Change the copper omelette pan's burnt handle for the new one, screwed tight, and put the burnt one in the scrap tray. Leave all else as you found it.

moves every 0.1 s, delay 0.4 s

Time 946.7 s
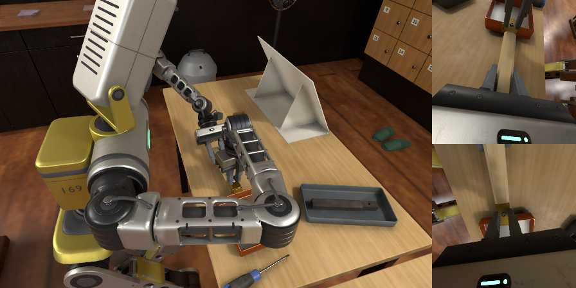C542 R515668397500600499589500545018e528612326 L505674423529557423407500464029e438619510

R500500500500500500496
hold
hold
hold
R500500500500500500497
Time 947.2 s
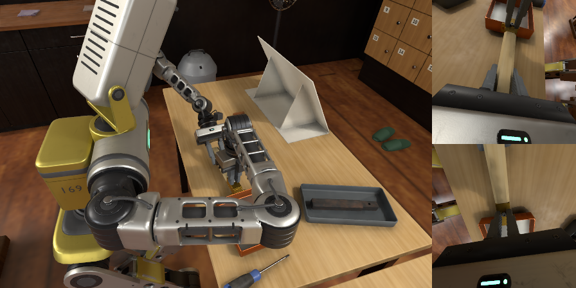C542 R515668397500600499589500545012e528612326 L505674423529557423407500464029e438619510

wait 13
R499500500500509500500
R499500500500525500500
R499500500500536500500
R499500500500539500500
R500500500500540500500
R500500500500540500500
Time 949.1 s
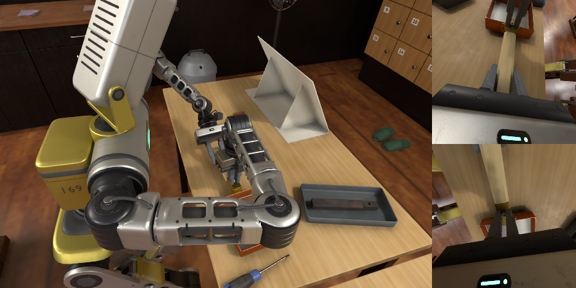C542 R515668397500600499594500535010e528612326 L505674423529557423407500464029e438619510

R500500500500540500500
R500500500500540500500
R500500500500540500500
R500500500500540500500
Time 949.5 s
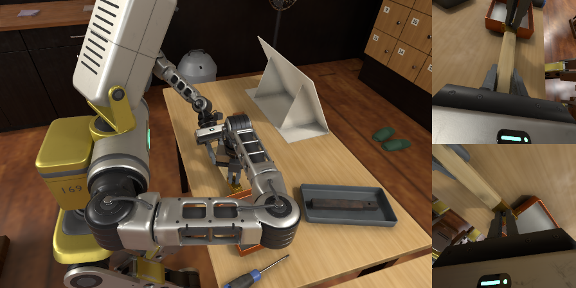C542 R515668397500600499597500478010e528612326 L505674423529557423407500464029e438619510

R500500500500540500500
R500500500500540500500
R500500500500540500500
R500500500500540500500
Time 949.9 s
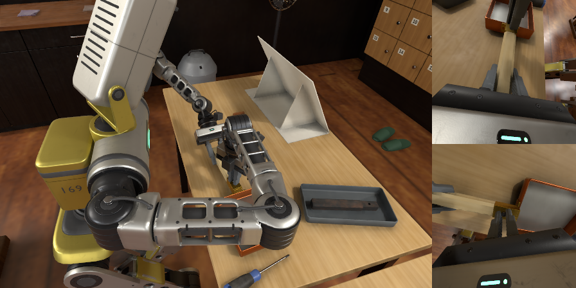C542 R515668397500600500568500427010e528613326 L505674423529557423407500464029e438619510

R500500500499540500500
R500500500499541500500
R500500501500541500500
R500500501500540500500
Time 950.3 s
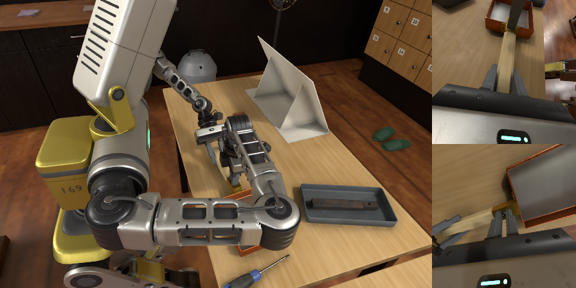C542 R515668397500600500515500401010e528613326 L505674423529557423407500464029e438619510

R500500500500540500500
R500501500500540500500
R500501500500540500500
R500501500500531500500
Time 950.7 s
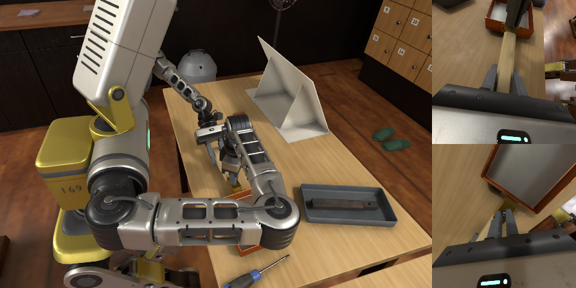C542 R515668397500600500456500410010e528613326 L505674423529557423407500464029e438619510

R500501500500515500500
hold
hold
R500501500500500500508e500510501
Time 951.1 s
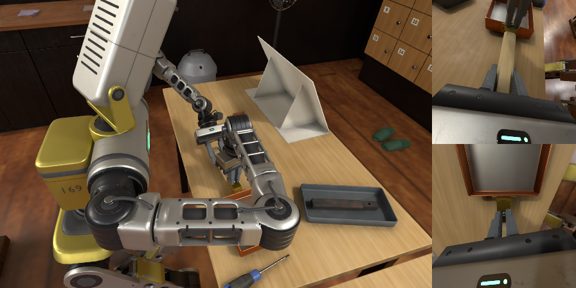C542 R515668397500600500414500449010e528614326 L505674423529557423407500464029e438619510

Le500500500
Re500505500
Le502496500
hold
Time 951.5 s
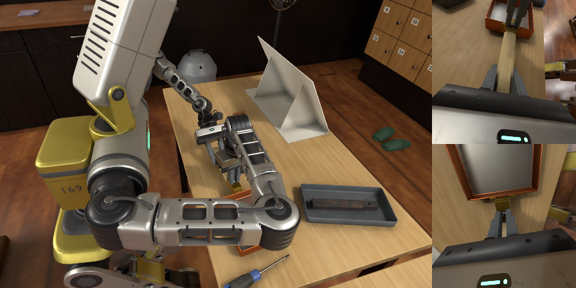C542 R515668397500600500410500455010e528614326 L505674423529557423407500464029e438619510

hold
hold
hold
hold
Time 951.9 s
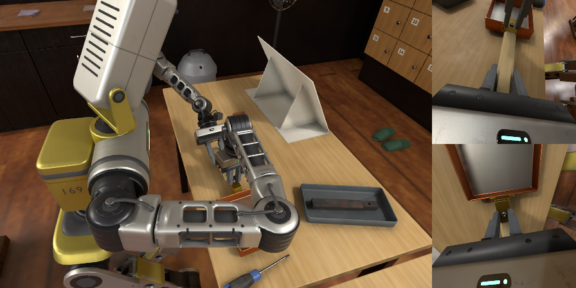C542 R515668397500600500410500456018e528616326 L505674423530557423407500464029e438619510

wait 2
R500490500500500500504
R500478500500499500512
R504469502504494499500
R508467502508489499503
R510476498508486498500
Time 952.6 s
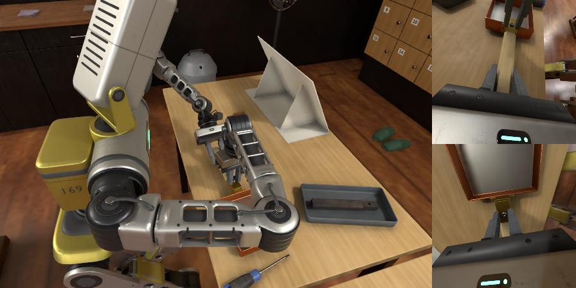C542 R515668397500600500410500456018e528616326 L505674423530557423407500464029e438619510

R510487494507484498500
R511493492506483497500
R510495492506484497504
R509497493506484496500
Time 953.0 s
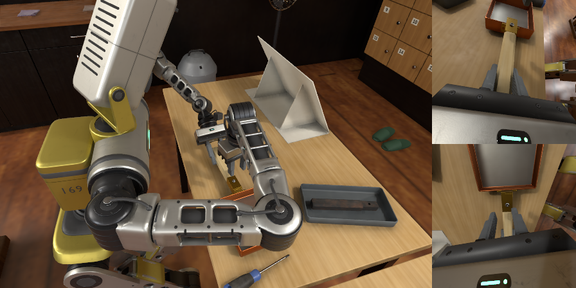C542 R517655398501600508416505446033e528610324 L505674423529557423407500464029e438619510

R508498493506484496500
R508498493506484495500
R509498493506485494500
R508498494506485494500
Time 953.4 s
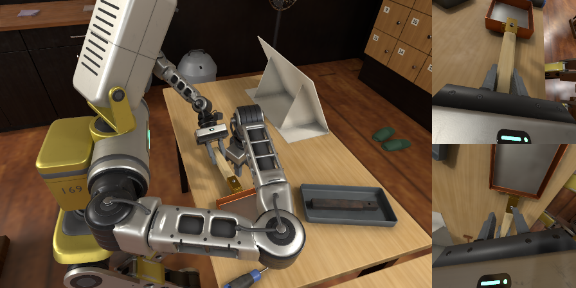C542 R522652394502598517432514428037e527611315 L505674423529557423407500464029e438619510

R508498494505485494503
R508498494505485493500
R507499494506485493500
R506499494506485492500
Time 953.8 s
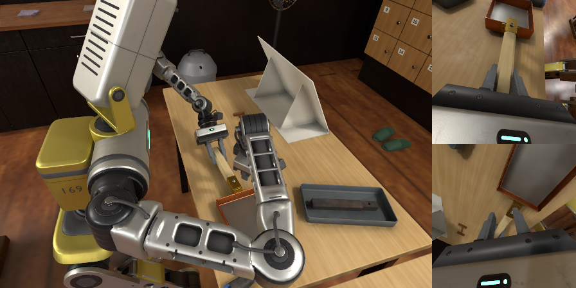C542 R525651391505596527452526416037e525613307 L505674423529557423407500464029e438619510

R506498494505486491500
R506497495505486491500
R506498495505486491504
R506498494505486490500
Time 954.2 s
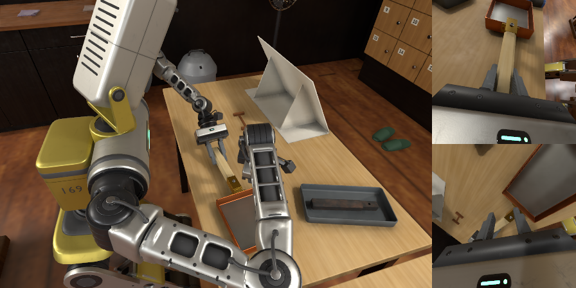C542 R528650389508593536476537410040e522615300 L505674423529557423407500464029e438619510

R505497494505487490500
R505497495505487490500
R505496496505487489500
R504496495505488488500
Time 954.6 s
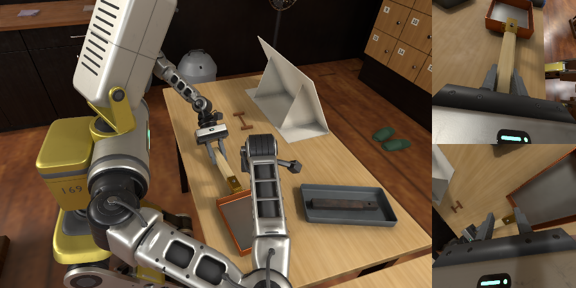C542 R531649386512588545501545411044e519617293 L505674423529557423407500464029e438619510

R504496494504488488505
R504496495504489488500
R503495495504489487500
R502495495504489487500
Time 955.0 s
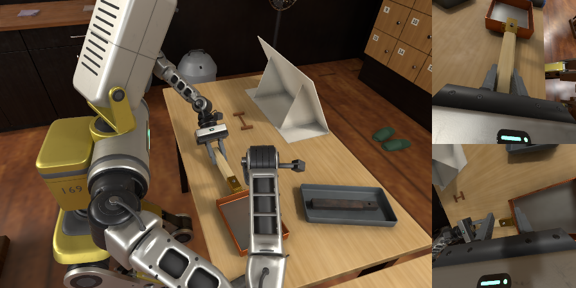C542 R533648384516583554526550417044e515619286 L505674423529557423407500464029e438619510

R502495495504489487500
R502494496503490486500
R502493496503490486500
R501494495503490486500
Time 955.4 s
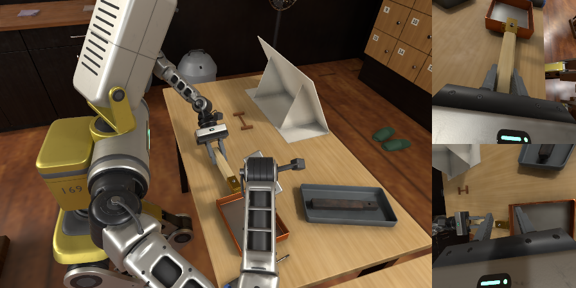C542 R535646382521576562549547426049e510621280 L505674423529557423407500464029e438619510

R501494495503491486500
R500493495503491485500
R500492495503491485500
R500492495502492485500e486495489
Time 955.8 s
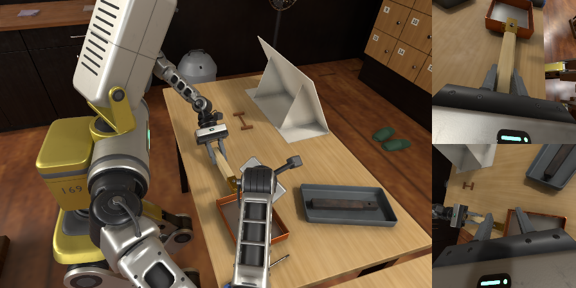C542 R535643380526568569568538438049e505622274 L505674423529557423407500464029e438619510

R499492495502492485504 Le500500500
R498492495502492485500e487496489
R498492496502493485500
R498491497502495488497
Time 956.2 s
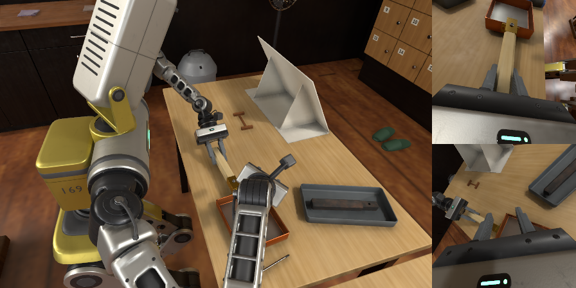C542 R536640378530558575583523449049e499622269 L505674423529557423407500464029e438619510

R499495498501497492500
hold
R500500500500499499500
hold
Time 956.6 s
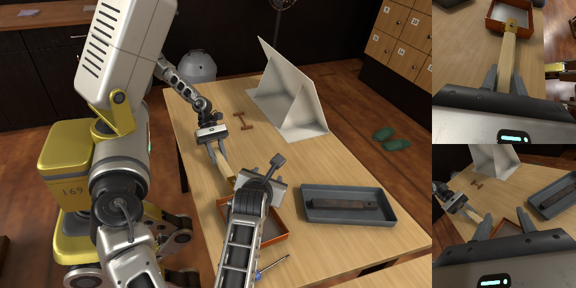C542 R535636376534549580591504459053e494620264 L505674423529557423407500464029e438620510

hold
hold
hold
R498506498502500500500
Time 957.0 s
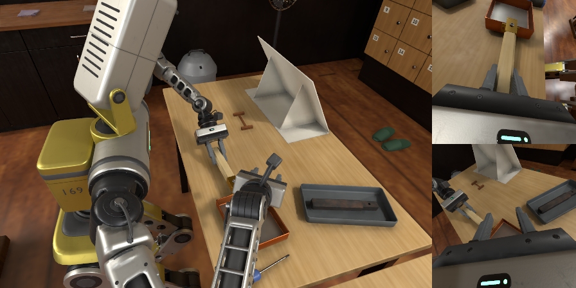C542 R535635375534547581592500461050e492620263 L505674423529557423407500464029e438620510

R496513497504499500505
R494520494507498501500
R494524490509499500500
R493525486510501500500
R492522485510502499500
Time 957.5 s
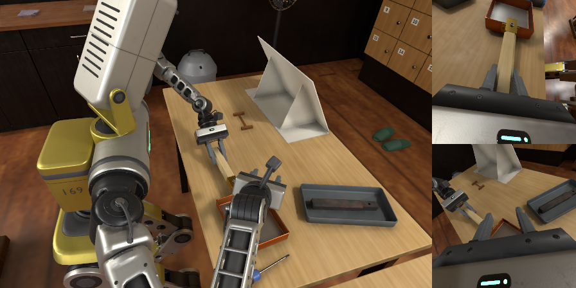C542 R534636375534546582592500461050e491620263 L505674423529557423407500464029e438620510

R495515488508503499500
R498508492504503499500
R498504494503502500503
R497504495503502500500
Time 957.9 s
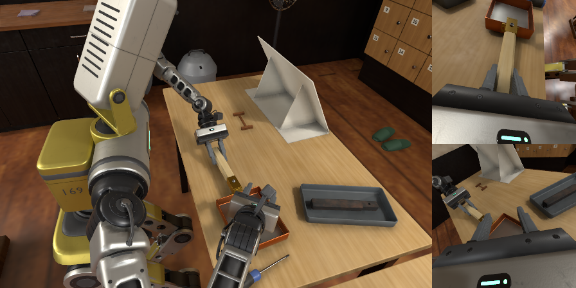C542 R531647370534534588592506462055e482621258 L505674423529557423407500464029e438620510

R498505495502502500500
R501505493502503499496
R501505493502503499500
R498505492503502499500
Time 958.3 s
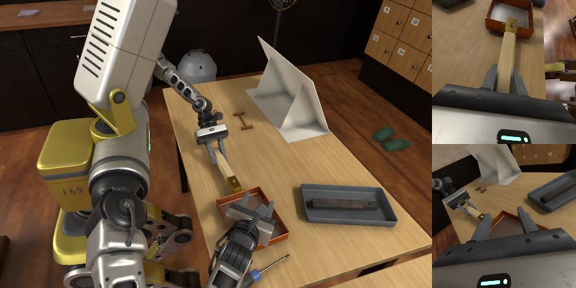C542 R530651367538527588591508459058e476619256 L505674423529557423407500464029e438620510

R495507487505504499500
R495508480506507498500
R496509476505509497500
R496508474505511497505
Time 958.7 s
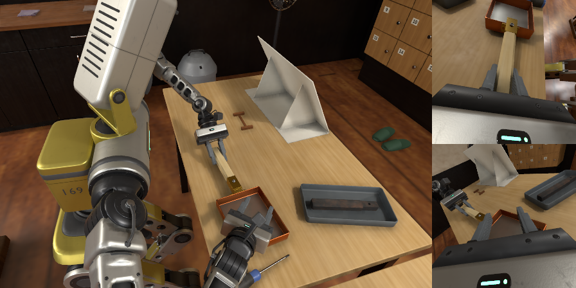C542 R530653364542524588589508455054e474618255 L505674423529557423407500464029e438620510

R495506473504512497500e489484498
R495505472503513496500 Le500500500
R495505471502513496500e491485500
R495504471501513497500
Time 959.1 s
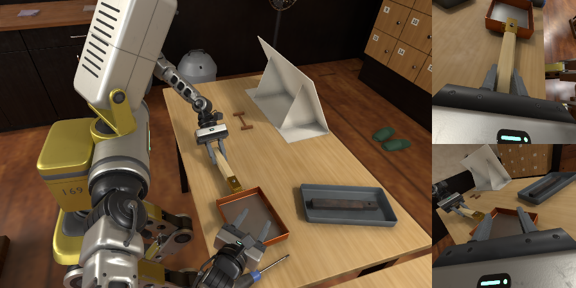C542 R527656355552515584584509446054e468615254 L505674423529557423407500464029e438620510

R494502471500513497500
R493503470499513496500
R492505471499512496503
R491505472499512497500
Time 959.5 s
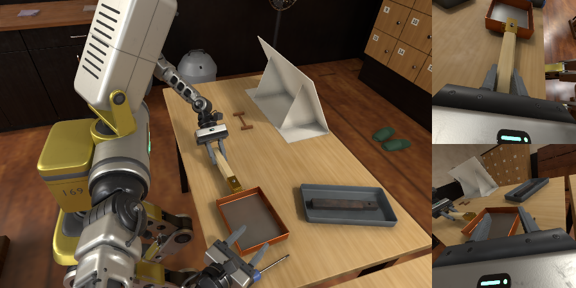C542 R525659343568509573573507432059e463609253 L505674423530557423407500464029e437620510

R492506477498510498496
R492508483499507498500
R494512489499504499500
R495516495
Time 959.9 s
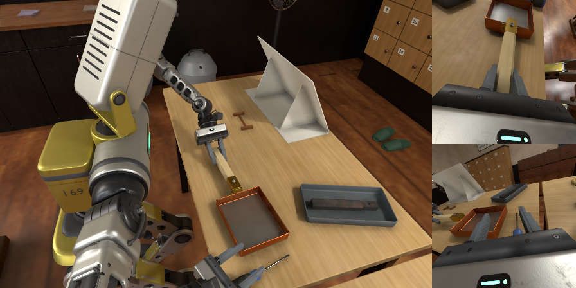C542 R522660332579506561560503420062e460603253 L505674423529557423407500464029e437620510

R496516498
R497514499
R499513500500500500503
R500513500
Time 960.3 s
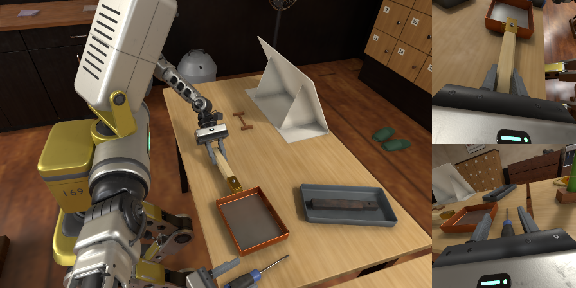C542 R519663324586505551551500414058e461603253 L505674423529557423407500464029e437620510

R500513500500500500495
R500513500
R500512500
R500509500
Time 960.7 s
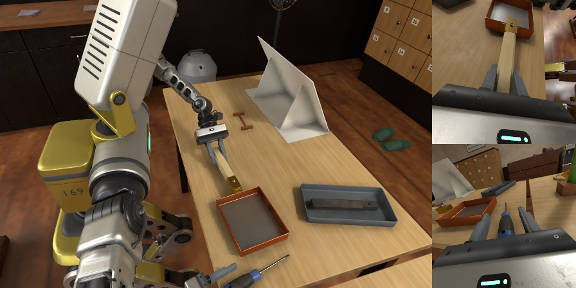C542 R518670323586505551551500414061e463608253 L505674423529557423407500464029e437620510

R500507500
R500505500
hold
hold
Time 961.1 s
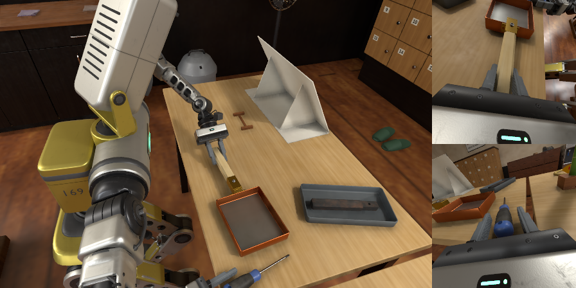C542 R518676323586505551551500414056e465614253 L505674423529557423407500464029e437620510

hold
R500500500500501500483
R500500501501501499460
R500500501501500499460
R500500500500500500490
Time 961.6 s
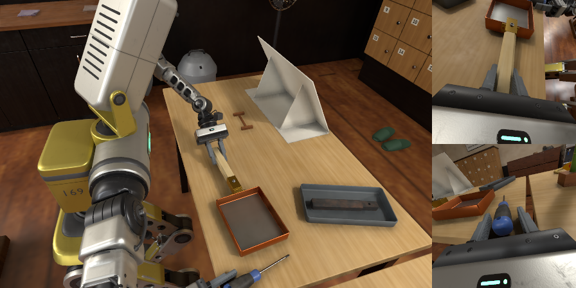C542 R518677323586505551551500414056e466616253 L505674423529557423407500464029e437620510

R500500500500500500490
R500500500500500500490
hold
hold
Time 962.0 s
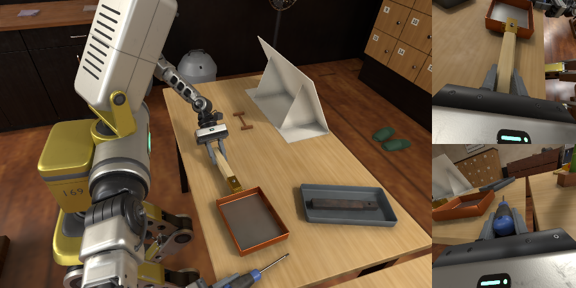C542 R518677323586504550550500414033e466617253 L505674423529557423407500464029e437620510

hold
R501490499
R502478500
R505466505500499500500
R510461511501497499500
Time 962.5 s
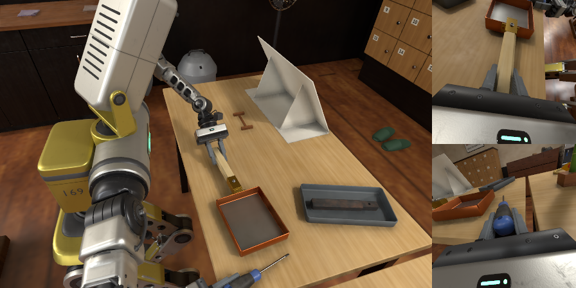C542 R518677323586504550550500414033e466616253 L505674423529557423407500464029e437620510

R517468521502492500500
R521478530503488501500
R522482534504486502500
R520481536503485503500
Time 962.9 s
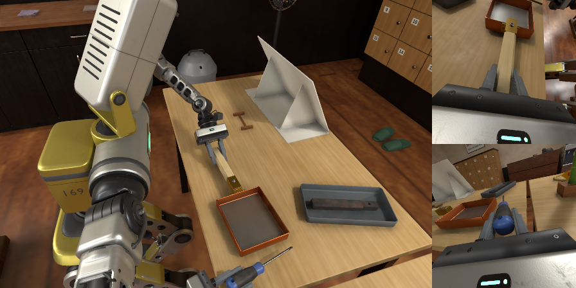C542 R519667324586505551551500414033e463609253 L505674423529557423407500464029e437620510

R518479536502485503500
R516477536501485504500
R514476536499486504500
R512475534497487504500
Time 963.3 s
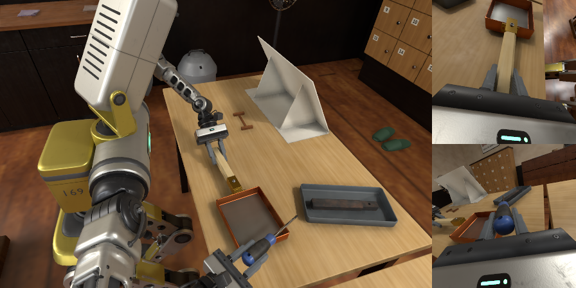C542 R528657337575504566566505425033e462606253 L505674423529557423407500464029e437620510

R507482523496491503500
R504490512497495502500
R502493508498497501500
R502494507498497501500
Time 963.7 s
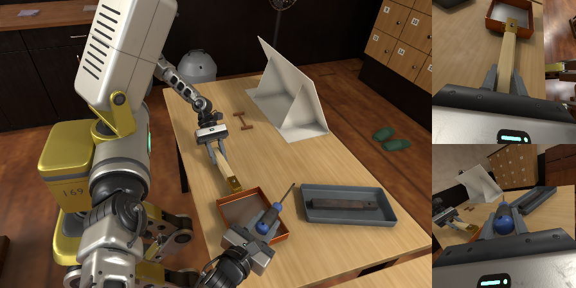C542 R535647353559508580580509441033e466611253 L505674423529557423407500464029e437620510

R502494507
R502494506498498501500
R500493507498497501500
R499493509499496501500
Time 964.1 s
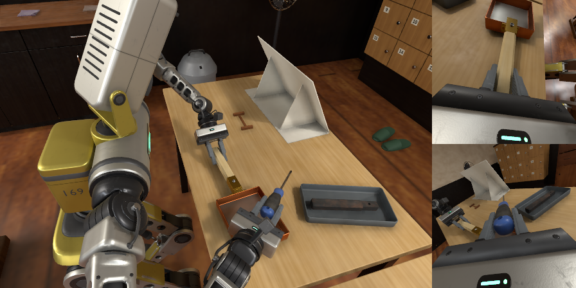C542 R536642358552514584584509447033e469615254 L505674423529557423407500464029e437620510

R500493509498497501500e509500502
R502489512493496501500e515497505 Le500500500
R501485518487494501500e524497508
R499487518485493501500
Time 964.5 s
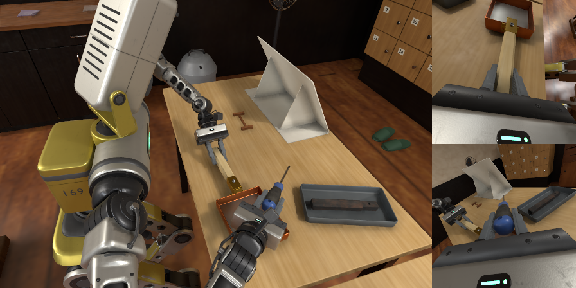C542 R537639361548517586586509450033e471616254 L505674423529557423407500464029e437620510

R496491515485493501500e527497510
R495495513484493500500
R496494513483493499500
R497494512483493500500e529488517
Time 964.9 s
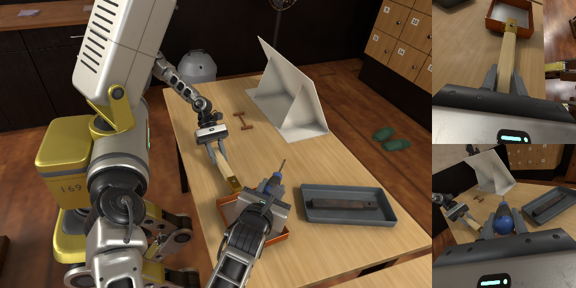C542 R537634368541530586590504456033e478616257 L505674423530557423407500464029e437620510

R498497511484494500500
R498497512484493500500
R497496513485493500500e529486524
R497493513485493500500 Le499503501
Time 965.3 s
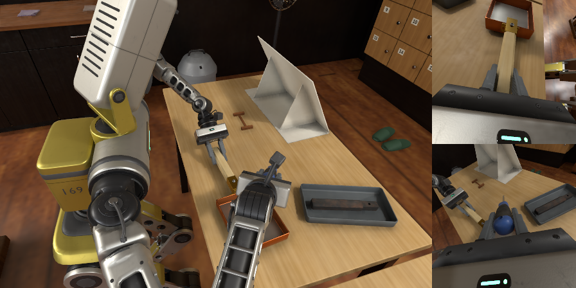C542 R535633373532550580594495466033e490615262 L505674423529557423407500464029e437621510

R496494513485493500500e525480530
R494494514485492501500 Le498505502
R493491514485492501500
R491494514485491501500
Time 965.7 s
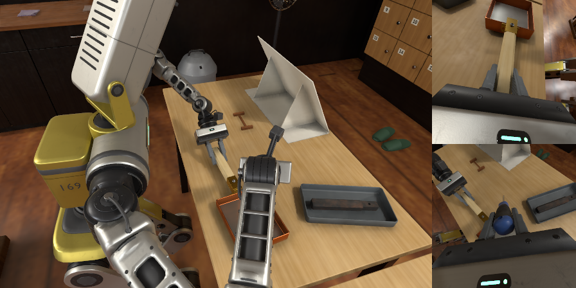C542 R534630379524568569597489477033e503610271 L505674423529557423407500464029e438619510

R489496514485491501500
R488496513485491500500
R488496512485491500500
R487496511486491501500
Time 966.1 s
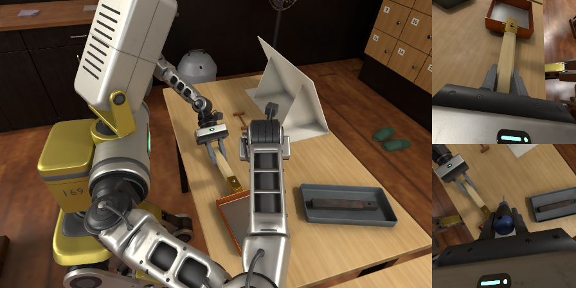C542 R532628384515583553599487492033e513602284 L505674423529557423407500464029e437620510

R486497511486490502500
R485497511486490501500
R484498510486490501500
R484498509486490501500
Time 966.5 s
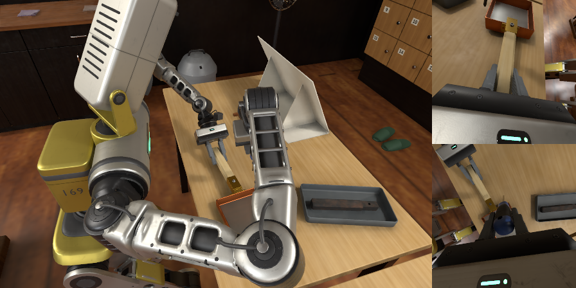C542 R527626390508594535599488509033e519594299 L505674423529557423407500464029e437620510

R485499508487490501500
R488499506489492501500
R491499504493495501500
R496500502497497500500
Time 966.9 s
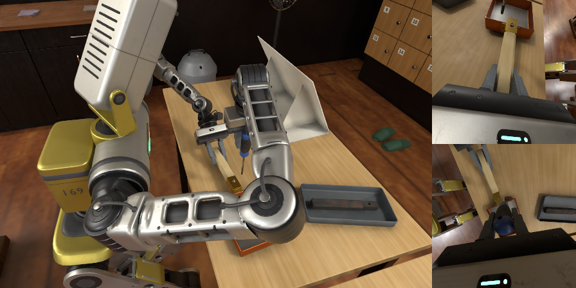C542 R520625394502599514596494526033e522587314 L505674423529557423407500464029e437620510

R499500501499499500500
hold
hold
R500501500
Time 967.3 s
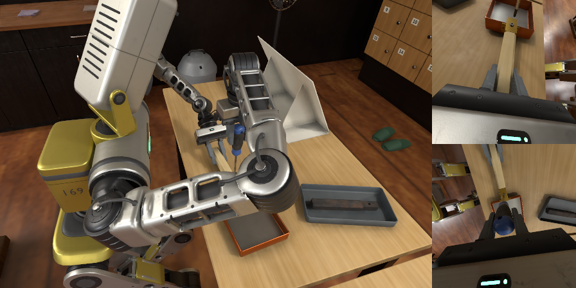C542 R515625397500600501593500536033e521584325 L505674423529557423407500464029e437620510

R500502500
R501503501
R501503501
R500503501
R500502501
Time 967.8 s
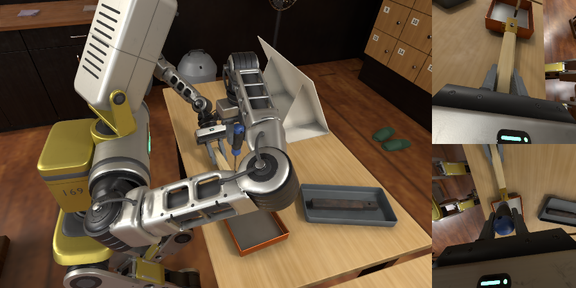C542 R515625397500600500593500536033e521584326 L505674423529557423407500464029e437620510

hold
R500500500
hold
hold
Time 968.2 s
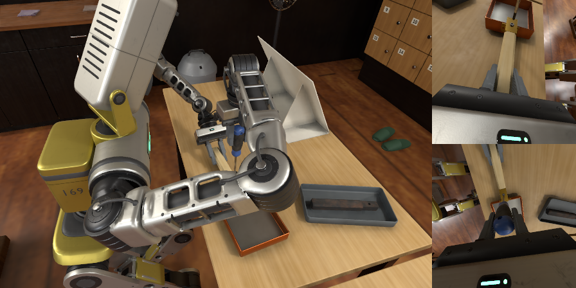C542 R516627397500600500593500536033e522584326 L505674423529557423407500464029e437620510

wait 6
R500499500
hold
R500498500
hold
hold
hold
hold
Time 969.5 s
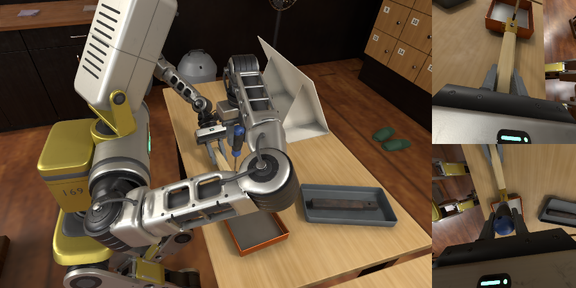C542 R516627397500600500593500536033e522585327 L505674423529557423407500464029e437620510

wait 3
R500500500
hold
hold
R500500500
R500501500
R500502500
R500502500
R500501500
R500501500
R500502500
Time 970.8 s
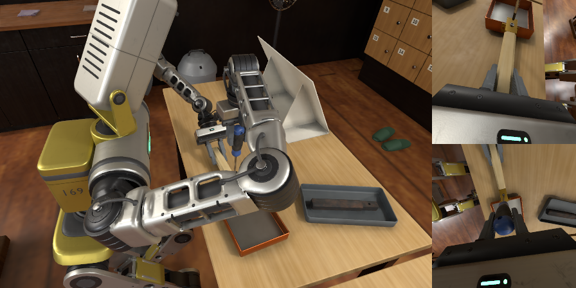C542 R516627397500600500593500536033e522585327 L505674423529557423407500464029e437620510

hold
R500501500
R500502500
hold
